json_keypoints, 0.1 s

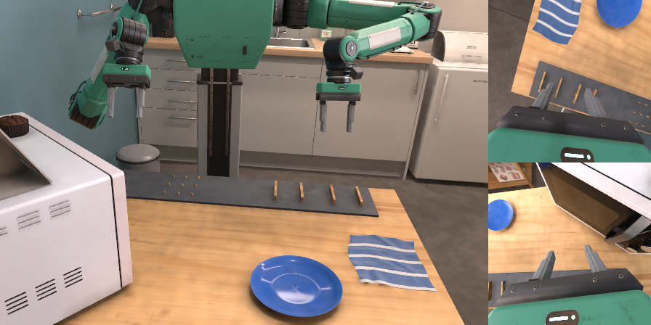R 537 -260 295, 50 -4 -86, -7 -100 0, 60. L 507 299 252, 26 0 -97, 0 -100 0, 62. Base. Camera 1601 -64 634, -91 9 -41, 9 100 4
{"right": {"points": [476.5, -255.3, 398.4, 539.4, -219.4, 294.6, 534.0, -299.7, 294.8]}, "left": {"points": [475.7, 299.2, 368.2, 506.7, 257.9, 252.3, 506.4, 340.2, 252.1]}, "base": [0.0, 0.0, 0.000]}

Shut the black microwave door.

{"done": true}
